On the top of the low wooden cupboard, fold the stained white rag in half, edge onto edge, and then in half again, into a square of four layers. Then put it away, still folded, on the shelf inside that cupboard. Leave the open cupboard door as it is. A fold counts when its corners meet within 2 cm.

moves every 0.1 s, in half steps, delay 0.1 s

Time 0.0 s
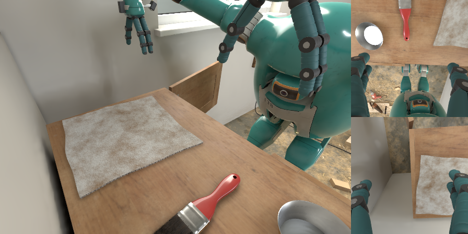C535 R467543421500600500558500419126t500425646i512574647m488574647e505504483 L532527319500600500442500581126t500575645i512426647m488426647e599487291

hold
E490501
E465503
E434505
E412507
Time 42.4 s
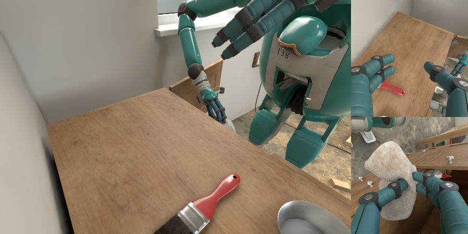C535 R546618403538567437516428433006t500490643i512511646m488516645e517528495 L522519327439571535550500587049t500533645i512468647m488468647e623500277

R436534453485548506500
R426520448485546506500
R422514447485546506500
R421512445485546506500e516544474
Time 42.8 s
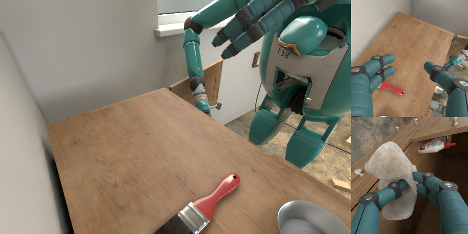C535 R532626393512561422497421438006t500490643i512511646m488516645e524541495 L522518327439571535550500587049t500533645i512468647m488468647e623500277

R422514447485546506500e513544465
R421510443485546508500e516548458
R423512443485546506500e520554452
R423512443485544506500i500480491
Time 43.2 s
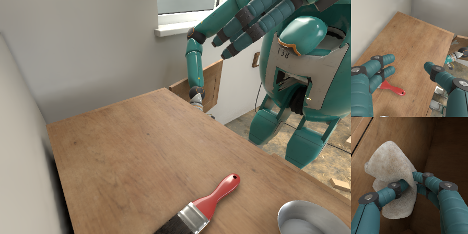C535 R512629379478551417481414453006t500490643i512510646m488516645e529554485 L522518327439571535550500587049t500533645i512468647m488468647e623500277

R423514443485544506500
R423512443485546506500m500484494e530554425
R428514446487544504500t500519490e527546417
R442518454492538501500e525538421
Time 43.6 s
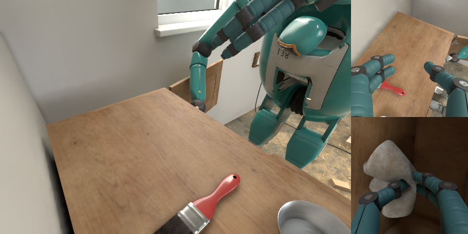C535 R497632369453541422473409468005t500490643i512510646m488515645e534564474 L522518327439571535550500587049t500533645i512468647m488468647e623500277

R478532481503524490500e512518453
R513544510515510480500e494498487
R529548522520502474500e480486499
R533550525520500472500t500520490
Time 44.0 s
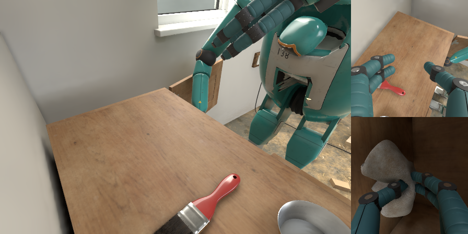C535 R492640366443549434459413471005t500490643i512509646m488514645e535567464 L522518327439571535550500587049t500533645i512468647m488468647e623500277

R531550524520500472500m500485493
R531548522520500472500
R529544522518500474500t500521489i500481491
R528538520515500476500
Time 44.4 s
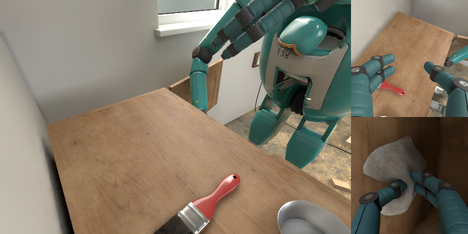C535 R499651371455568442443428460004t500490644i512509646m488513645e530564462 L522519327439571535550500587049t500533645i512468647m488468647e623500277

R526530518515500480500
R522524517515500482500
R513516512
Rm500486494
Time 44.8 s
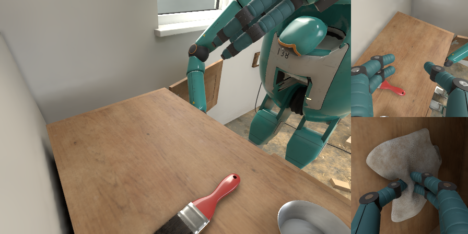C535 R504657374465578448435440453004t500489644i512509646m488513645e527561460 L522519327439571535550500587049t500533645i512468647m488468647e623500277

hold
R500500500500502498500
hold
hold
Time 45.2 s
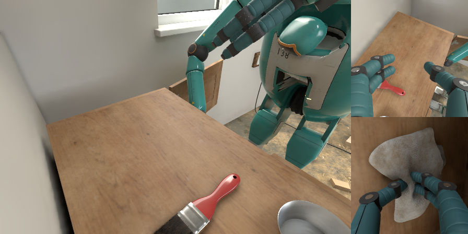C535 R505658375466579449434442453004t500489644i512509646m488513645e526561460 L522519327439571535550500587049t500533645i512468647m488468647e623500277

hold
Rt500512494i500490495m500493498
Rt500493500i500508500m500507501
Rt500480501i500520500m500517502
Rt500478501i500522500m500518501
Rt500481501i500521500m500516501
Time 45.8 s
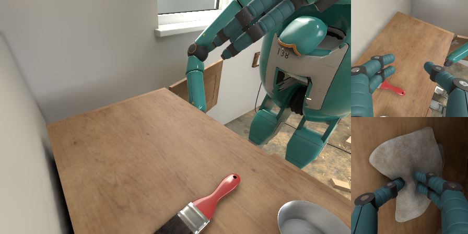C535 R505658375466579450433442453025t500479645i512520646m488522646e526561459 L522519327439571535550500587049t500533645i512468647m488468647e623500277

Rt500493500i500509500m500507500
Ri500502500m500501500
Rm500499500
Rt500505499i500495499m500495499
Rt500510498i500492498m500492498
Rt500512498i500491499m500491499
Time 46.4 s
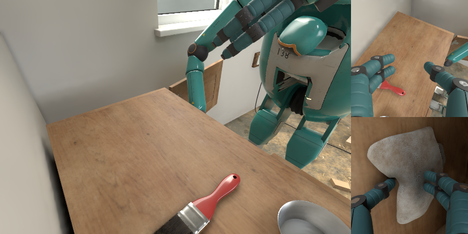C535 R505658375466579450433442453046t500468645i512532646m488531646e526561459 L522518327439571535550500587049t500533645i512468647m488468647e623500277

R502496500t500507499
R506482503499500504500t500503500
R509464507497500506500t500500501e492488527
R512454514493500509500t500499501e494488542
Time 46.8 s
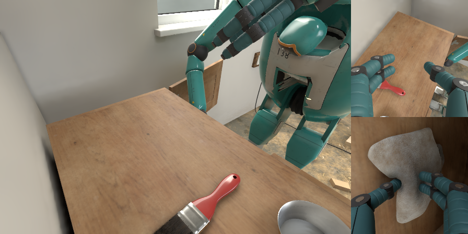C535 R505656375465579449434441453028t500478643i512523645m488523645e526560461 L522519327439571535550500587049t500533645i512468647m488468647e623500277

R513450520490500513500t500492502i500506501m500506501
R512450528488500517500t500490501i500508501m500509501
R510448534483500522500t500492501m500508501
R509450538483498524500
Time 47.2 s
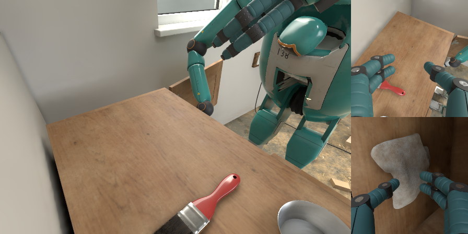C535 R508644380457570443441431459040t500470645i512528646m488528646e529559476 L522518327439571535550500587049t500533645i512468647m488468647e623500277

R507454535483498522500
R504466527487500519500
R504478519490500513500
R501488508
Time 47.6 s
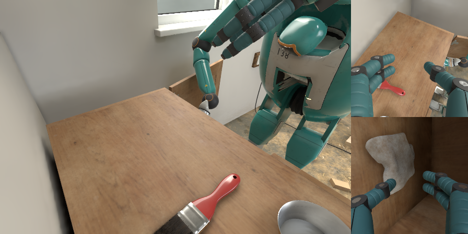C535 R509636386449558437451420465045t500468645i512530646m488531646e534559485 L522518327439571535550500587049t500533645i512468647m488468647e623500277

hold
hold
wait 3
R500502502
Re496498497
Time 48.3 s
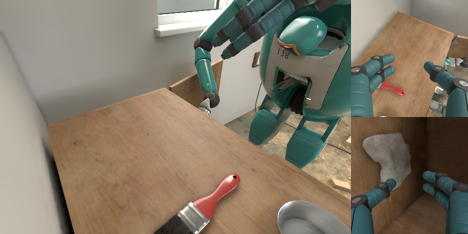C535 R509634387447555436454418467045t500468645i512530646m488531646e536560487 L522518327439571535550500587049t500533645i512468647m488468647e623500277

R500502500
hold
hold
R480504495497500504500
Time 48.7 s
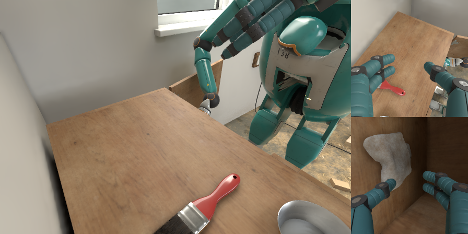C535 R509634387447555436454418467045t500468645i512530646m488531646e536559486 L522519327439571535550500587049t500533645i512468647m488468647e623500277

R457508488495500507500
R434514481492500513500e504516472
R417518475488502515500e506524458
R407520471488502517500e505528446
